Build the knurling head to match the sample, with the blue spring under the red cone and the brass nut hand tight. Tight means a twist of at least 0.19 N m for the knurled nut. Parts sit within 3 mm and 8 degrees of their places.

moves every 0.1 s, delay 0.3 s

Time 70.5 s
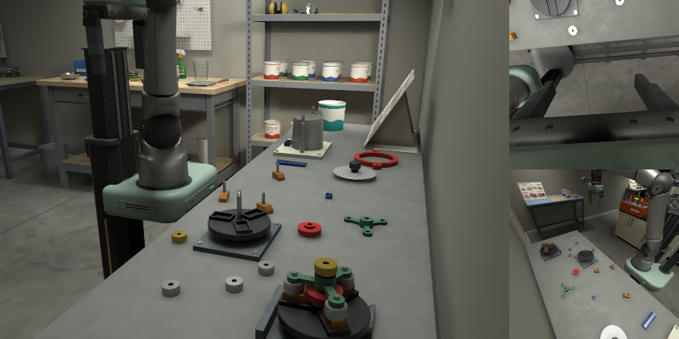C519 R444521440500600500467500405110e443480529

hold
B500505500
B500518500
B500531500
B500536500
B500530500
B500515500
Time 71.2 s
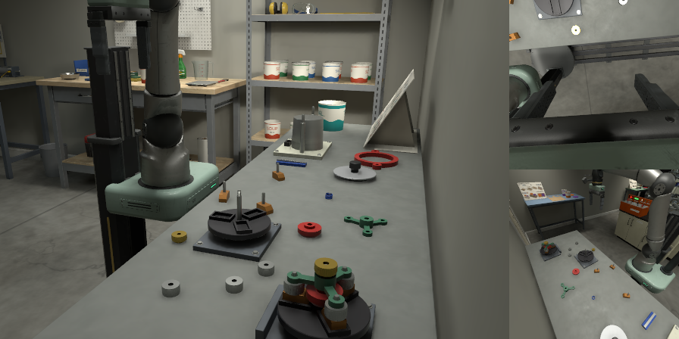C519 R446521444500600501467500405110e444480532

hold
hold
hold
hold
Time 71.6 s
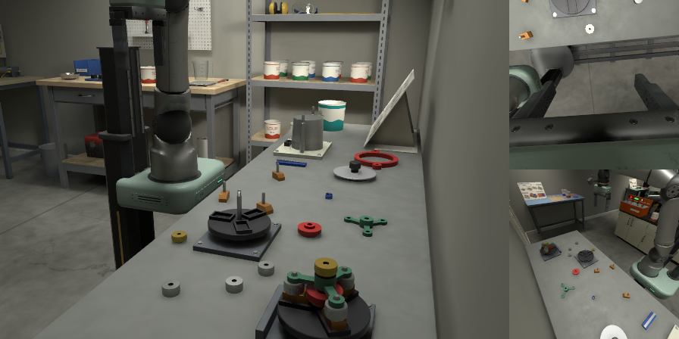C519 R449520455500600500467500405110e448480543

hold
hold
R507505504500500500460
R516512509500499500460
R528520517500498500460
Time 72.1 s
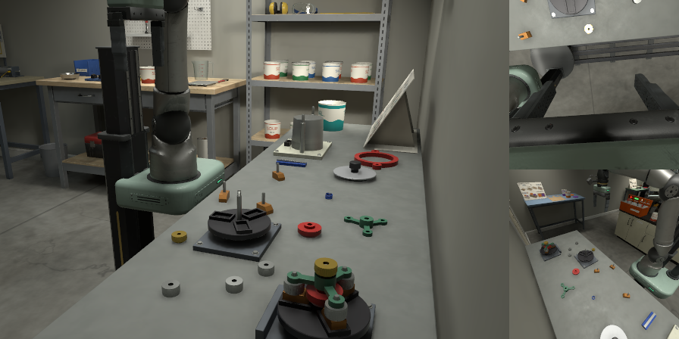C519 R449521454500600500467500405110e448480543

R537527522500497500471
R542531525500495500500
R543532526500493500500
R543532526500493500500
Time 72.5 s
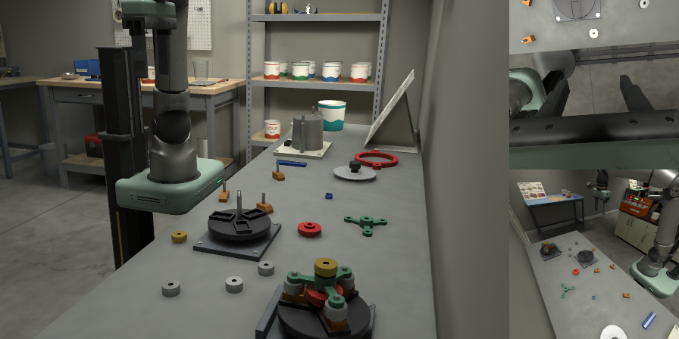C519 R456526458500600500469500405065e448479548

R543532526500493499500
R543533526500492499500
R543532526500492500500
R544532526500493500500
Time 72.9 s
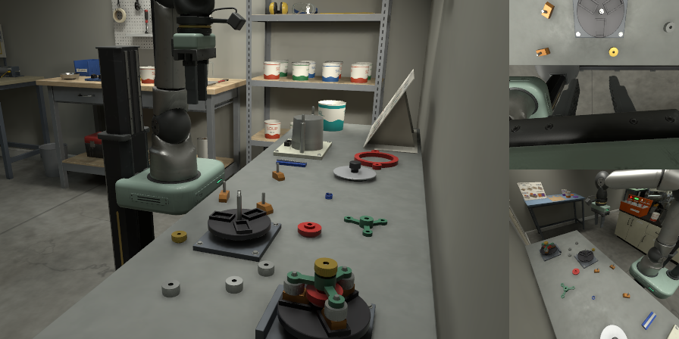C519 R475540470500600500478500403041e446477555

R544533525500493500500
R543533525500492499500
R543533526500492499500
R543532526500493500500
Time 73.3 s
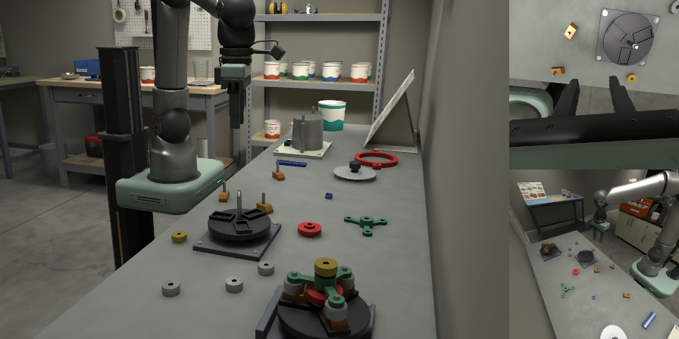C519 R494555481500600500489500401041e449477557

R543533526500493500500
R543534526500492499500
R543533525500492499500
R543534525500493500500
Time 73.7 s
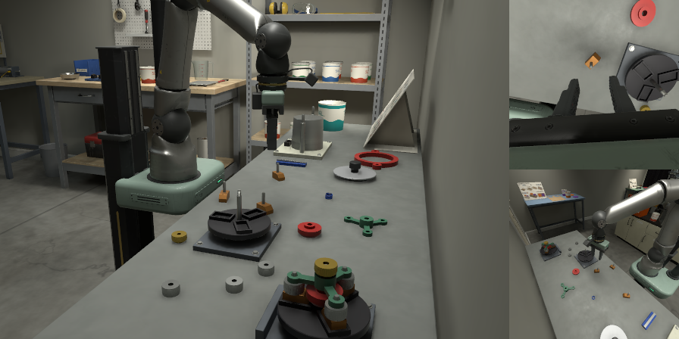C519 R514570493500600500501500400041e456479555

R542534525500493500500
R541534525500494499500
R537533523500496499500
R528526516
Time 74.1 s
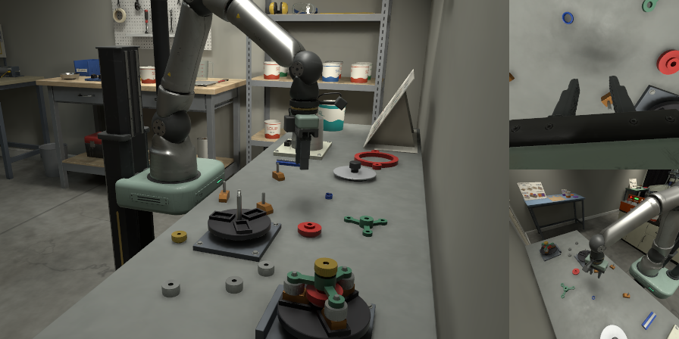C519 R533585504500600500512500401041e469483551

R517517510500499500500
R507508504
hold
hold
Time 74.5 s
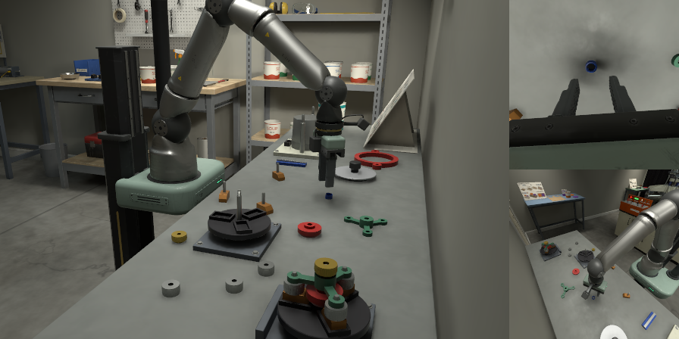C519 R549599514500600500519500402041e482489549

hold
R500500500
R500504500
R500510500500500499500
R499513500
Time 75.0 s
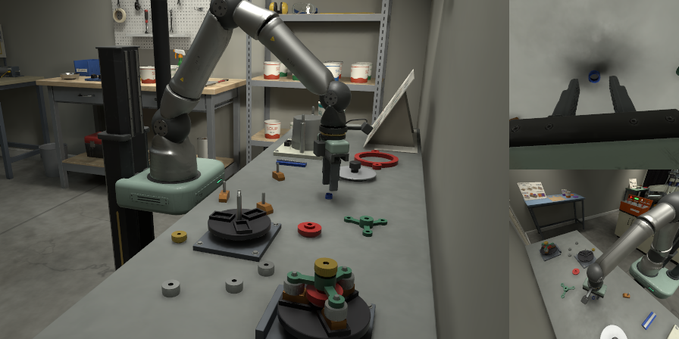C519 R550601515500600500519500402041e484490549

R499511500
R500508500
hold
R500502500
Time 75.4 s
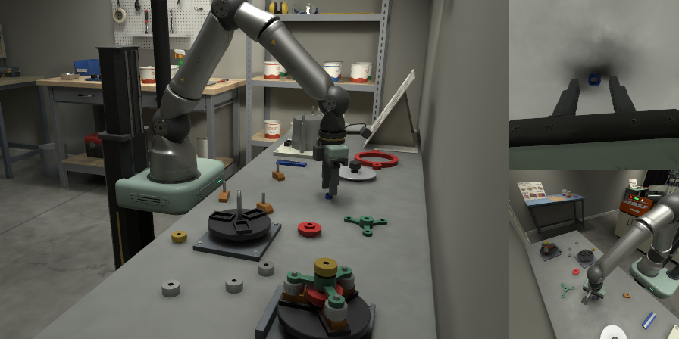C519 R550604515501600500519500402041e486491548

R500501500500500500460
hold
hold
hold
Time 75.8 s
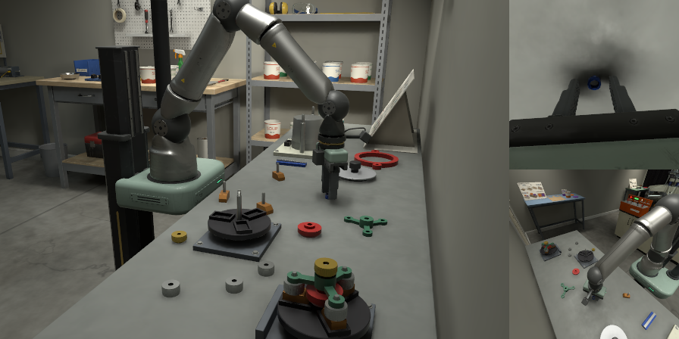C519 R550607515501600500519499402041e487492548

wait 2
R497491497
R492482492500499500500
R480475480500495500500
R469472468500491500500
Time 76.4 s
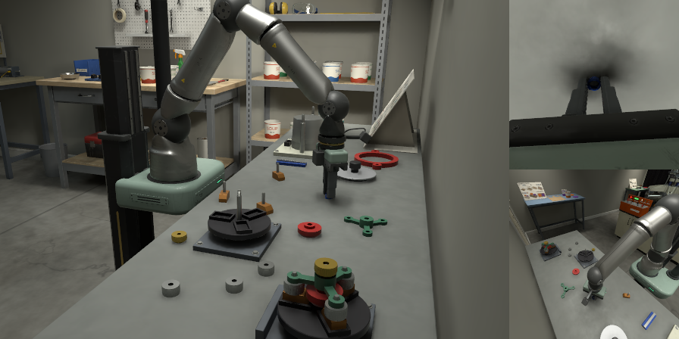C519 R550607515501600500519500402018e487492547

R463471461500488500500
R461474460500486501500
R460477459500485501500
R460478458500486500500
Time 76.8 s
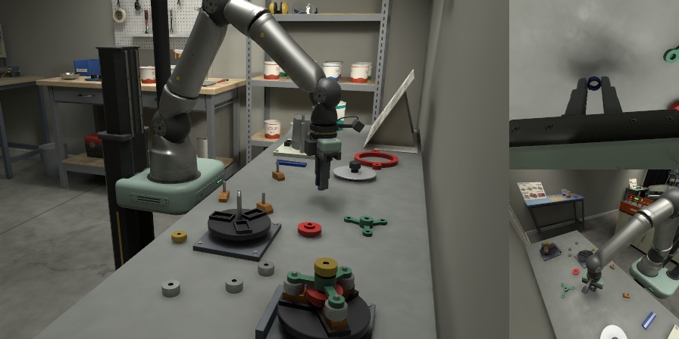C519 R542597506501600500526499404019e478487547

R459479458500486500500
R459481458500486501500
R459483457500486501500
R459485457499486500500
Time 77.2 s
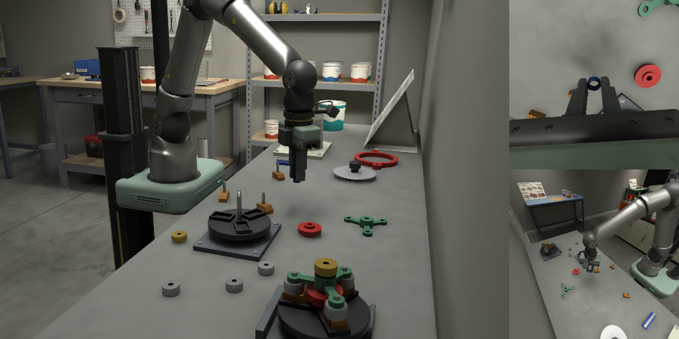C519 R524586488501600500547500412018e467484544

R459488459499487500500
R462492462500490500500
R474500472500495500500
R486505485500498500500
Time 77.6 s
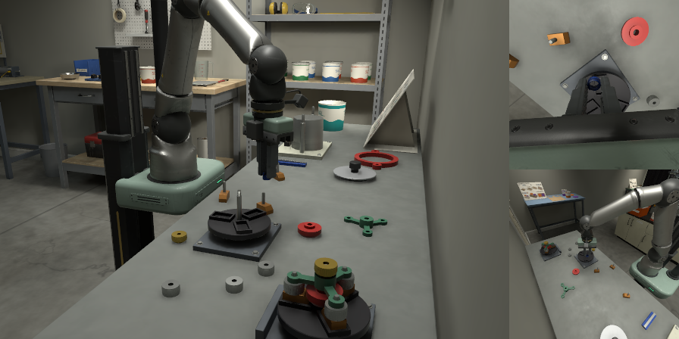C519 R506578469501600500565500424018e461484539

R495504495
hold
hold
hold
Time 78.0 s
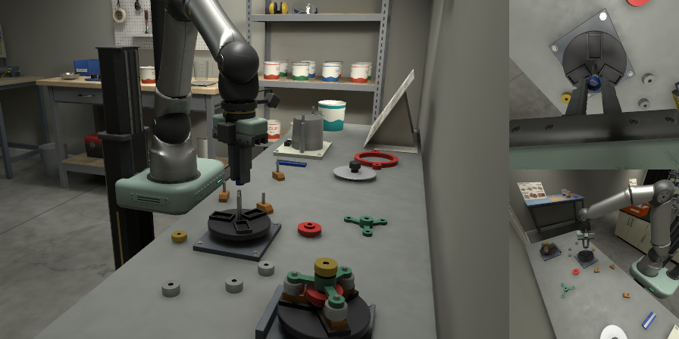C519 R494577457501600501572500431018e458485533

R500504500499500501500
R501509499
R501512499
R500512500
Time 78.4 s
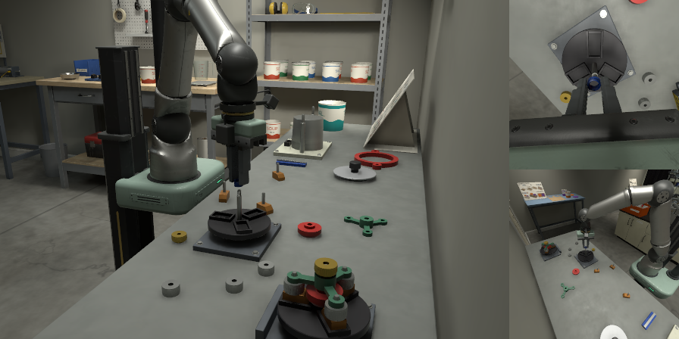C519 R494577457501600500572500431018e458485533

R500512500
R500511500
R500506500
hold
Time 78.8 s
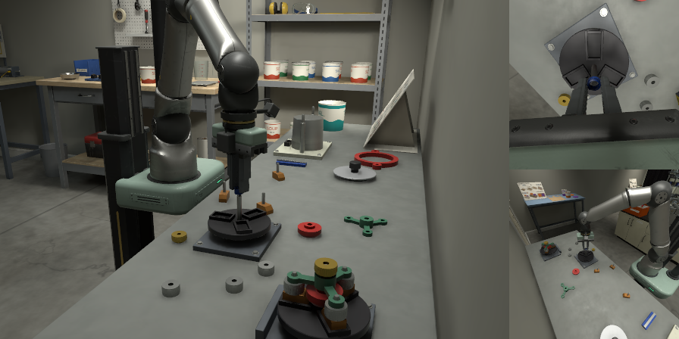C519 R494582456500600500572500431018e459486532

R500500500
hold
R500502500
R500509500
R500518500
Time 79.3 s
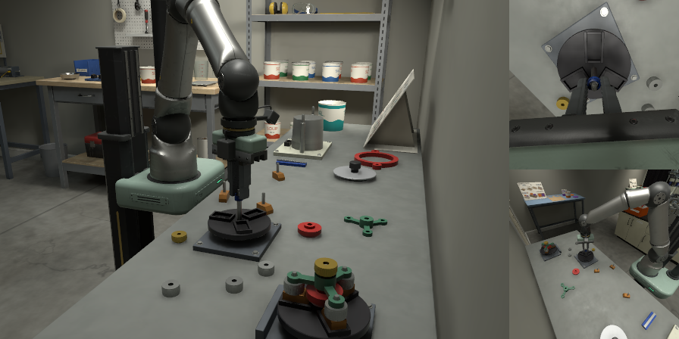C519 R494585456500600500572500431018e460487531

R500522500
R500521500
R500516500
R500510500
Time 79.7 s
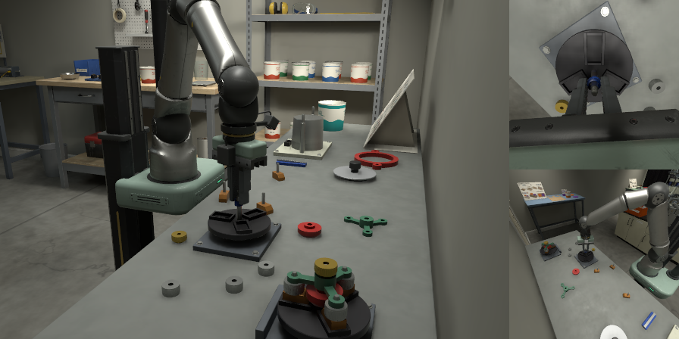C519 R494589456500600500572500431018e461488529

R500504500
R500501500500500500510
R500501500500500500507
R500499500
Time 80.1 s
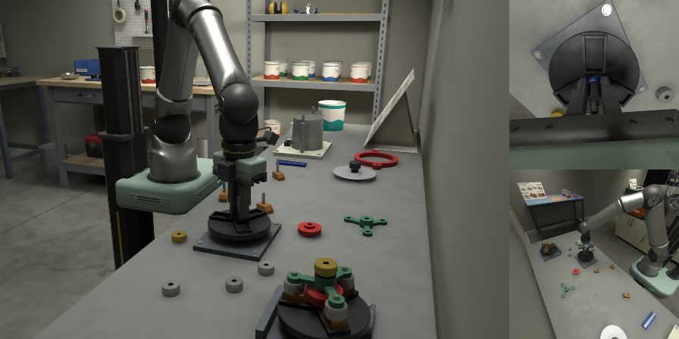C519 R494596456500600500572500431018e462489527

R500491500
R500478500
R500461500
R500451501500500500518
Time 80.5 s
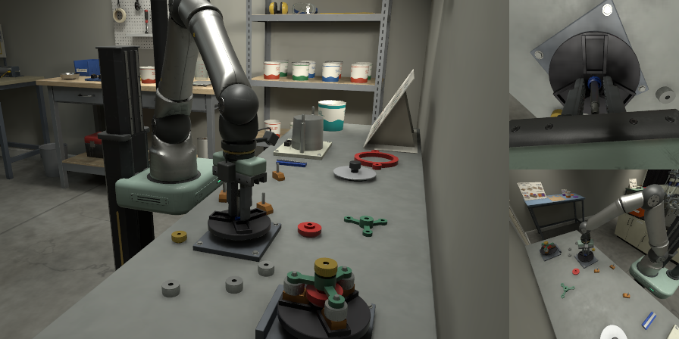C519 R494596456500600500572500431025e462489527

R499458505
R497474513501498500500
R494493529501493500500
R491507546500487500500
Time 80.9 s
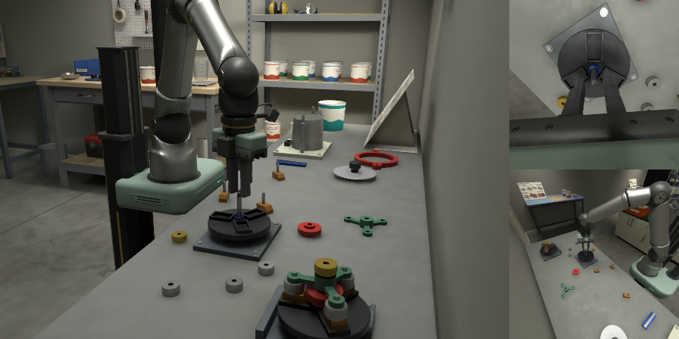C519 R494581456500600499572499431030e459486532

R489515556500482500500
R488519558500479500500
R487522557500479500500
R488523557500479501500
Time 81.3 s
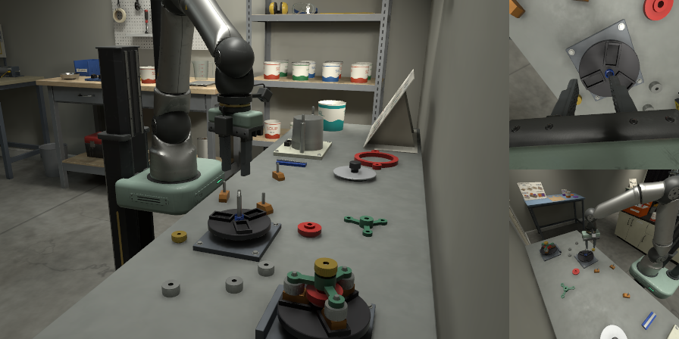C519 R491576469500600500579500439043e453481543

R489524555500480501500
R490524551501482500500
R492521538501488500500
R495516523
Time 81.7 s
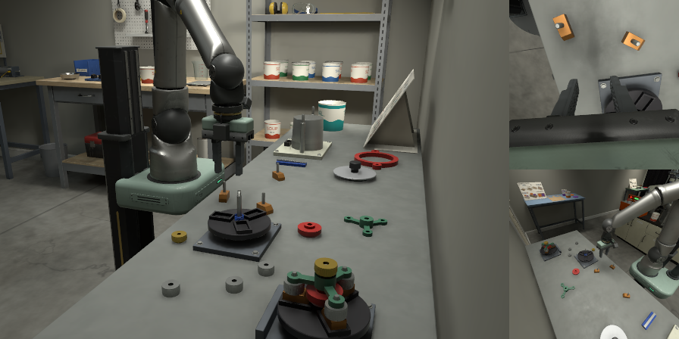C519 R486585495500600499595500467043e445477559

R498509510500499500500
hold
R500500500
R500500500501500500500
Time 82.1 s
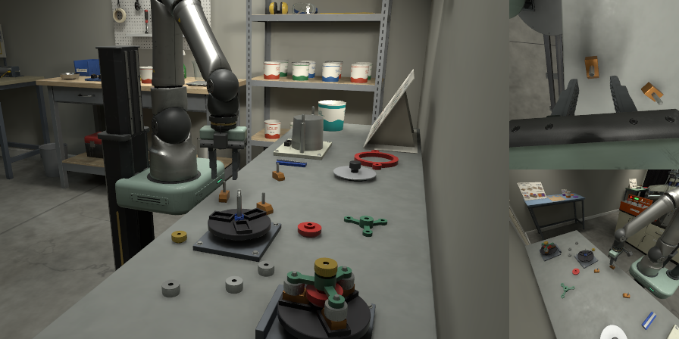C519 R482595512500600499599500485043e442476567

hold
hold
R500508499
R500516499
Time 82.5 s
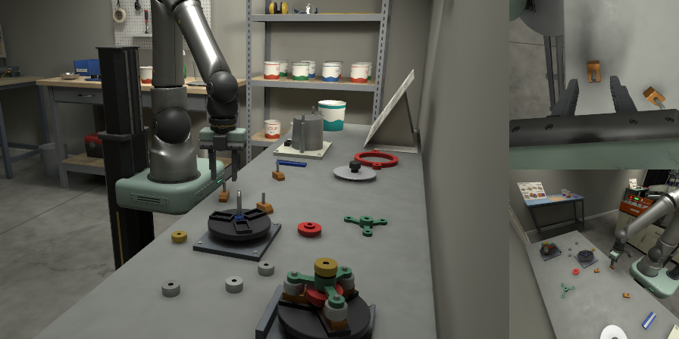C519 R482595512500600500599500486043e442476567

R500520499
R499521499
R500517500
R500511500
